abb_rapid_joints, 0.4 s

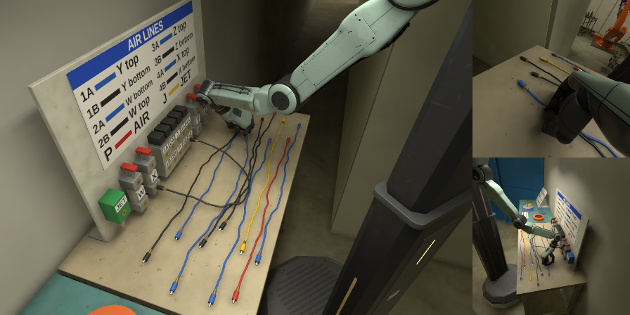R joints -23 30 49 -29 -101 159, 603 81 2, 31 -14 -94, -63 -77 -9, 4, tips 22 37 129, 25 67 132, 8 53 89, -14 48 78. Torso joints 794. Base. Camera -316 602 762, 66 -36 -66, -48 -88 0
MoveAbsJ [-23.1,30.0,48.7,-29.3,-100.8,159.5], vmax, fine, tool0;
g_MoveTo 3.8;
Set_thumb [22.5,36.9,128.8];
Set_index [24.5,66.9,132.0];
Set_middle [8.2,52.8,89.0];
Set_ring [-13.8,48.2,78.1];
Set_torso [793.8];
Set_base [0.0,0.0,0.0];

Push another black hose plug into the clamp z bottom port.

MoveAbsJ [-23.3,28.6,51.5,-30.1,-101.5,159.4], vmax, fine, tool0;
g_MoveTo 0.0;
Set_thumb [25.5,61.9,115.8];
Set_index [29.9,43.9,116.4];
Set_middle [8.2,52.1,82.1];
Set_ring [-13.8,48.1,72.8];
Set_base [0.2,0.0,0.0];
